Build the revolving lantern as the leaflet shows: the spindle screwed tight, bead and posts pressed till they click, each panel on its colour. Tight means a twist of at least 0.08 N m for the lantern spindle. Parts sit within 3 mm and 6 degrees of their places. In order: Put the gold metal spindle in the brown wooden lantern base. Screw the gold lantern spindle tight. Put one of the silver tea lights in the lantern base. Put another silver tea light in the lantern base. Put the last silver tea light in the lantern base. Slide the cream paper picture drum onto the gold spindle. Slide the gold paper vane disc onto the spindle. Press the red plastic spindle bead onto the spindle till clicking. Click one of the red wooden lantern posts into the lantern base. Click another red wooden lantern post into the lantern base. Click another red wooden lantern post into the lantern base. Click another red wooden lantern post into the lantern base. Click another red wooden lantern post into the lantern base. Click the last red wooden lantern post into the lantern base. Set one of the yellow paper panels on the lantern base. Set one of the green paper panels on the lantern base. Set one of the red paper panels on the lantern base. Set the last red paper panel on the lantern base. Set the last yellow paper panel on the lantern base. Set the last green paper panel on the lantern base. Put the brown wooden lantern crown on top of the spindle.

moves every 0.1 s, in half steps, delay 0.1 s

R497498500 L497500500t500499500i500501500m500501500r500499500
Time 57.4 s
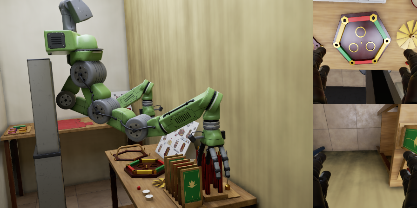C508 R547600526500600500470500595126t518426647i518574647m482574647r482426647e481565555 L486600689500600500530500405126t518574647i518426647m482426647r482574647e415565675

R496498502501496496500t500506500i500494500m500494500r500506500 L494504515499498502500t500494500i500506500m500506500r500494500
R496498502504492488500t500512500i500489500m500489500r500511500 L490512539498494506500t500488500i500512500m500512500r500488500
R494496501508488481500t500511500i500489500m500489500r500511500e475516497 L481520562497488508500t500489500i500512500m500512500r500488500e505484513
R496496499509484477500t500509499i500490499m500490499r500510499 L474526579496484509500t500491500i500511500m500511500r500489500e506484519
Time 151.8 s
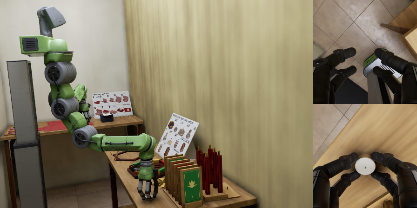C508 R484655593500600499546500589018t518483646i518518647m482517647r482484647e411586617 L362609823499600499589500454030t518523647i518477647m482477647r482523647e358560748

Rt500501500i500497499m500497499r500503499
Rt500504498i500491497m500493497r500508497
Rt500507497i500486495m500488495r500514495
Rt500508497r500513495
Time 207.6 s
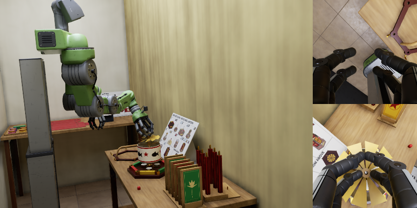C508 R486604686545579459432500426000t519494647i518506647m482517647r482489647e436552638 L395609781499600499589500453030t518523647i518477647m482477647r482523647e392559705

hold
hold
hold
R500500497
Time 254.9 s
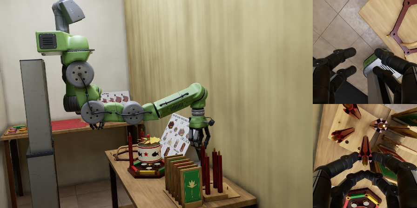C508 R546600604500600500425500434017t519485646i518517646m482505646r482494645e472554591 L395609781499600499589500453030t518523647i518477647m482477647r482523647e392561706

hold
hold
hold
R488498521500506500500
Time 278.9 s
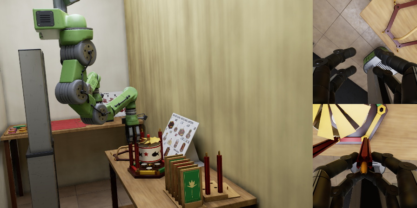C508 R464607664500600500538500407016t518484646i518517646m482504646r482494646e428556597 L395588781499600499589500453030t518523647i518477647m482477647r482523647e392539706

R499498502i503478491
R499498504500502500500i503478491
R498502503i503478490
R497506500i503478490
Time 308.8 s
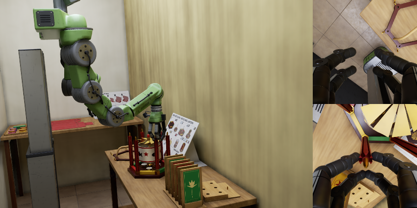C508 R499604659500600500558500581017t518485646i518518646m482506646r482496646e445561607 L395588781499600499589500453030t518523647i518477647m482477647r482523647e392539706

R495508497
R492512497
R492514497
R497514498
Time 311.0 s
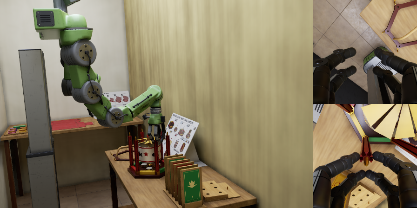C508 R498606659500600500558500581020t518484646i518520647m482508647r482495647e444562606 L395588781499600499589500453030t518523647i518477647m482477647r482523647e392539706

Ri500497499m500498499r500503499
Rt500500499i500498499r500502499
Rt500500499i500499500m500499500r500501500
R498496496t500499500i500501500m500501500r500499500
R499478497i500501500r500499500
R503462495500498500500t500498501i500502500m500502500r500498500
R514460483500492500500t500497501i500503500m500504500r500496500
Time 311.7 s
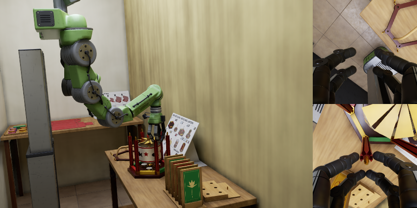C508 R498603659500600500558500581022t518483646i518522647m482509647r482493647e445561607 L395588781499600499589500453030t518523647i518477647m482477647r482523647e392539706

R526468469500484500500t500495500i500504500m500511500r500488500
R539480447500470500500t500497500i500501500r500488500
R544492426500456500500t500499500i500499500
R538504410500448500500t500501500i500496500
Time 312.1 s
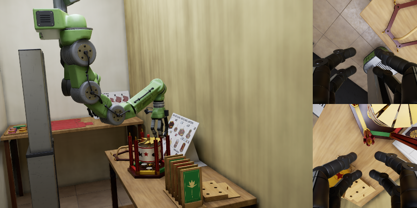C508 R505597651500600500544500590029t518479647i518524647m482518647r482483647e448558603 L395588781499600499589500453030t518523647i518477647m482477647r482523647e392539706

R530514401500444500500
R519522399498442499500
R515526398498442499500
R511528403498444499500
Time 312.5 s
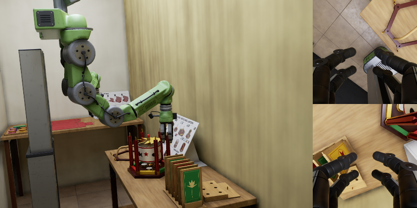C508 R511601630500600501504499600025t518480647i518521647m482520647r482480647e445560594 L395587781499600499589500453030t518523647i518477647m482477647r482523647e392539706

R508530411498450499500
R506530439498464499500
R505526465498480499500
R503518482498490499500
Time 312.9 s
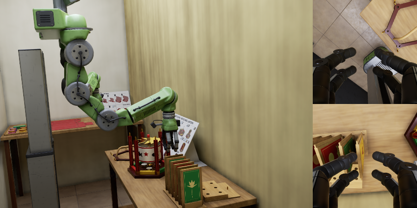C508 R513607615500600501472500596025t518480647i518521647m482520647r482480647e442562590 L395587781500600499589500453030t518523647i518477647m482477647r482523647e392539706

R501508491
R501502496500498500500
hold
hold
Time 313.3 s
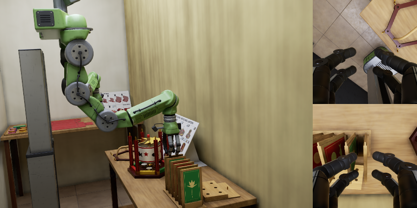C508 R514609613500600500469500595025t518480647i518521647m482520647r482480647e442562589 L395588781499600499589500453030t518523647i518477647m482477647r482523647e392539706

R497512498500502500500t500503500i500496500m500497500r500504500
R495524497500504500500t500505500i500494500m500494500r500506500
R496526495t500505500i500494500r500506500
R499520497t500505500i500493500m500494500r500506500
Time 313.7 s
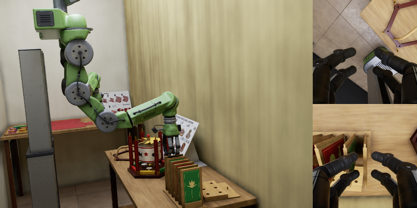C508 R513613613500600500470500595017t518484647i518517647m482516647r482484647e441563589 L395588781499600499589500453030t518523647i518477647m482477647r482523647e392539706

R499514497t500505500i500493500m500494500r500506500
R499506497t500505500i500493499m500494500r500506499
Rt500505500i500493499m500494499r500507499
Rt500505500i500498499m500497499r500502499
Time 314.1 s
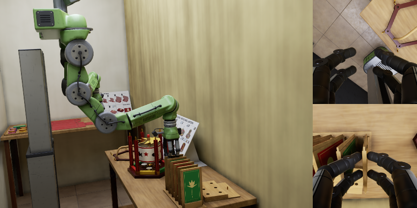C508 R514615613500600500470500595005t518489647i518510647m482510647r482490647e441564589 L395588781499600499589500453030t518523647i518477647m482477647r482523647e392539706

Rt500504498i500492497m500492497r500508497
Rt500509495i500484492m500485493r500516492
Rt500513493i500477488m500479489r500521489
Ri500479489
R498490499
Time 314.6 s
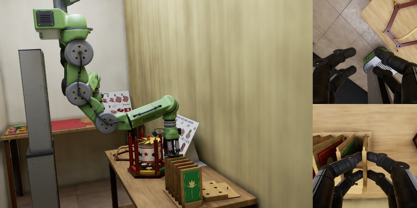C508 R514615613500600500470500595001t518491646i518509646m482509646r482491646e441564589 L395588781499600499589500453030t518523647i518477647m482477647r482523647e392539706

R498478499i500480490
R500468497
R500460497
R498458496
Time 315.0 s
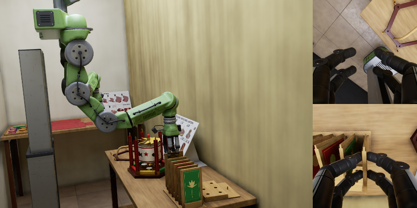C508 R514609613501600500470500595001t518491646i518509646m482509646r482491646e442562589 L395588781499600499589500453030t518523647i518477647m482477647r482523647e392539706

R498462496
R500476497
hold
R498498499
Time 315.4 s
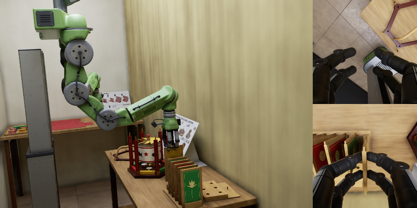C508 R514604613500600500470500595001t518491646i518509646m482509646r482491646e442560589 L395588781499600499589500453030t518523647i518477647m482477647r482523647e392539706

hold
R497496500
R498484513500502500500
R496470531501506498500
R493454551501508496500
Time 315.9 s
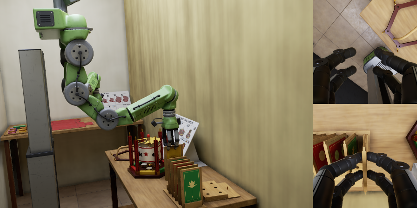C508 R513601615501600500471500596001t518491646i518509646m482509646r482491646e443559591 L395588781499600499589500453030t518523647i518477647m482477647r482523647e392539706

R492442565501510496500
R493436570502510497500
R494434571502512497500
R495432577501512496500
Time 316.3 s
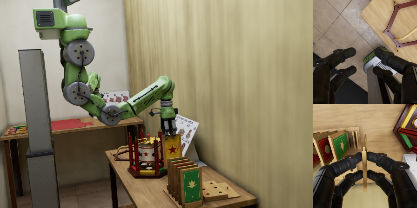C508 R512589630504600501478500598001t518491646i518509646m482509646r482491646e446554597 L395588781499600499589500453030t518523647i518477647m482477647r482523647e392539706

R496430580501512496500
R494430579502512497500
R490430578502512497500
R487436579502512497500
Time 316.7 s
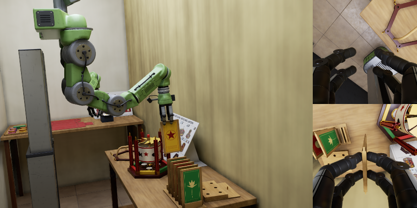C508 R511575647507600500488501599001t518491646i518509646m482509646r482491646e451542606 L395588781499600499589500453030t518523647i518477647m482477647r482523647e392539706

R483440581502512497500
R477444582501512498500
R472448583502512501500
R465454585502512501500
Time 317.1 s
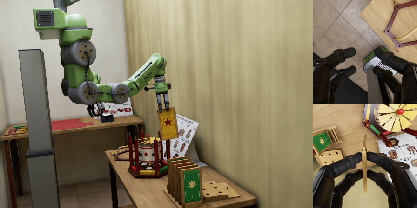C508 R507562665508600499497501600001t518491646i518509646m482509646r482491646e453530616 L395588781499600499589500453030t518523647i518477647m482477647r482523647e392539706

R461460587502510501500
R457470590502510504500
R457478590502510504500
R454486590504510505500
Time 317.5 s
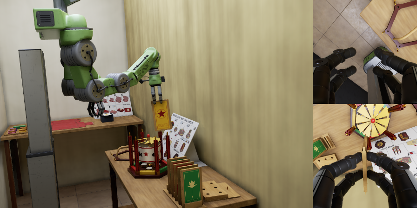C508 R499555685506600498505501600001t518491646i518509646m482509646r482491646e453522629 L395588781499600499589500453030t518523647i518477647m482477647r482523647e392539706

R456492588504510505500
R457502582504510505500
R460508575504508505500
R471514553
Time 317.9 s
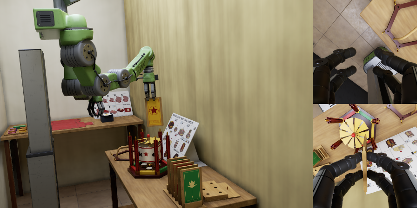C508 R489555704502600499513501599001t518491646i518509646m482509646r482491646e453520643 L395588781499600499589500453030t518523647i518477647m482477647r482523647e392539705

R483514532503502502500
R493510514
R498504503
hold
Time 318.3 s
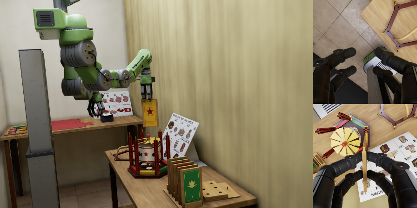C508 R486557711500600499514501599001t518491646i518509646m482509646r482491646e453521646 L395588781499600499589500453030t518523647i518477647m482477647r482523647e392539705

R498500496
R495500497
hold
hold
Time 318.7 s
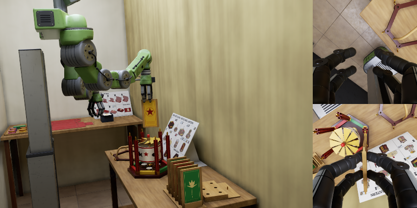C508 R486558711500600500514500599001t518491646i518509646m482509646r482491646e452521646 L395588781499600499589500453030t518523647i518477647m482477647r482523647e392539706

hold
hold
R499498494500502500500t500513493m500481491
R499502494
R497510493500502500500
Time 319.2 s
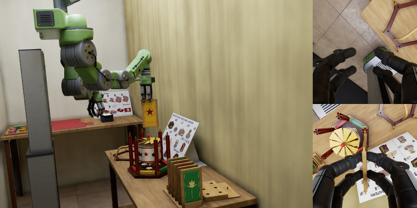C508 R486558711500600500515500599001t518491646i518509646m482509646r482491646e453522646 L395588781499600499589500453030t518523647i518477647m482477647r482523647e392539705

R496518495
R496520495
R498518496e498508499
R498516496e501506498
